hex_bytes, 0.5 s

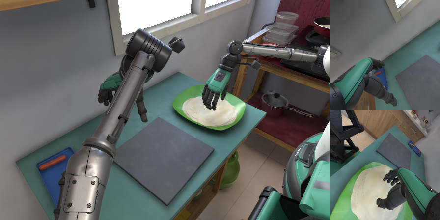R 221 543 692, 10 99 10, -67 14 -73, 58, tips 15 11 124, 21 82 125, 4 85 125, -13 83 122, -28 85 109. L -95 354 428, 0 100 0, 74 0 -67, 96, tips 15 12 123, 21 -106 124, 4 -106 125, -13 -107 122, -28 -104 102. Base. Camera 611, 0 65 76, 100 0 0

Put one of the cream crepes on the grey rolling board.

803A5D7938648018027FE7F380D8007FF7E68008017CD8008017DF8008007E57FC800800800800800800000800800800800800800800800800800800800800800800800800800
